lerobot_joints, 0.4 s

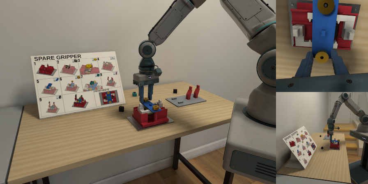R joints 35 42 38 112 -41 39 -125, 529 -44 91, 1 0 -100, 45 89 0, 37. Torso joints 552. Base. Camera 172 670 415, 46 -82 -34, -87 -49 1
{"j1.pos": 34.9, "j2.pos": 42.0, "j3.pos": 38.2, "j4.pos": 112.4, "j5.pos": -40.7, "j6.pos": 39.5, "j7.pos": -124.7, "grip.pos": 33, "t1.pos": 552.0, "forward.pos": 0.0, "left.pos": 0.0, "turn_left.pos": 0.0}

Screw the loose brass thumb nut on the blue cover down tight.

{"j1.pos": 37.0, "j2.pos": 43.2, "j3.pos": 40.9, "j4.pos": 112.4, "j5.pos": -43.5, "j6.pos": 40.7, "j7.pos": -135.4, "grip.pos": 33, "t1.pos": 552.0, "forward.pos": 0.0, "left.pos": 0.0, "turn_left.pos": 0.0}
